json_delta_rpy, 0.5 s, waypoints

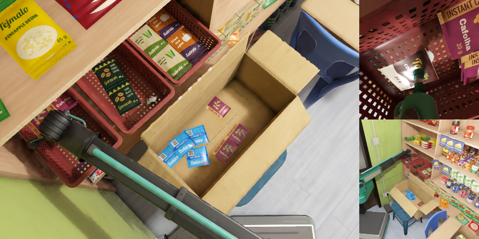R 558 808 947, 7 11 -99, 81 57 12, 0. Camera 361 479 1834, 27 0 -96, -1 -100 0

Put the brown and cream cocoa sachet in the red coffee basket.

{"arm": {"position": {"x": -0.2, "y": 0.0, "z": -12.3}, "rotation": {"roll": 0.0, "pitch": -0.1, "yaw": 0.0}}}
